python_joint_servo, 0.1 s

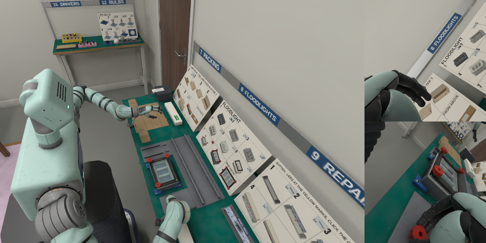R joints 24 50 -22 115 103 -88 -14, 403 -189 18, 0 0 -100, 18 98 0, 19, tips 13 23 104, 18 54 105, 3 54 106. L joints 13 79 -27 134 -12 -54 104, 498 292 168, 76 -1 -65, -64 17 -75, 36, tips 12 -15 104, 18 -63 105, 3 -64 105. Torso joints 224. Base. Camera 268 -573 920, 30 68 -67, 93 -38 4
right.servo_j([0.425, 0.875, -0.376, 2.011, 1.793, -1.536, -0.239])
right.gripper.move(0.019)
right.move_thumb(0.013, 0.023, 0.104)
right.move_index(0.018, 0.054, 0.105)
right.move_middle(0.003, 0.054, 0.106)
left.servo_j([0.229, 1.371, -0.466, 2.338, -0.211, -0.943, 1.816])
left.gripper.move(0.036)
left.move_thumb(0.012, -0.015, 0.104)
left.move_index(0.018, -0.063, 0.105)
left.move_middle(0.003, -0.064, 0.105)
torso.move(0.224)
base.move(0.000, 0.000, 0.000)

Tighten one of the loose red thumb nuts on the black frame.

right.gripper.move(0.004)
right.move_thumb(0.013, 0.031, 0.102)
right.move_index(0.017, 0.049, 0.104)
right.move_middle(0.003, 0.050, 0.104)
left.gripper.move(0.035)
